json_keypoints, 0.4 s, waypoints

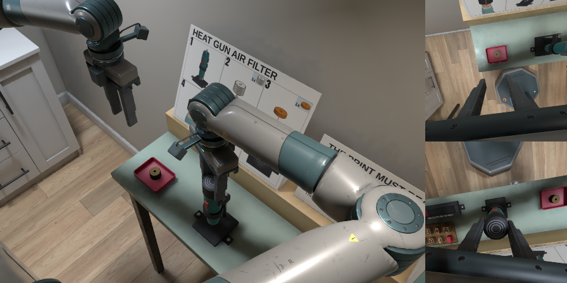R 509 -124 211, 0 0 -100, 45 89 0, 51. L 509 139 302, 0 0 -100, -15 -99 0, 48. Camera 125 -387 923, 53 37 -76, 57 -82 0
{"right": {"points": [509.5, -123.5, 331.1, 493.5, -155.6, 211.3, 525.4, -92.3, 211.0]}, "left": {"points": [509.3, 138.7, 422.0, 504.0, 105.0, 302.1, 514.1, 172.1, 302.0]}}

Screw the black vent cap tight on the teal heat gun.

{"right": {"points": [509.4, -123.3, 331.3, 488.8, -161.6, 211.5, 529.5, -86.0, 211.1]}, "left": {"points": [509.3, 138.9, 421.9, 504.2, 105.1, 301.9, 514.3, 172.3, 301.8]}}
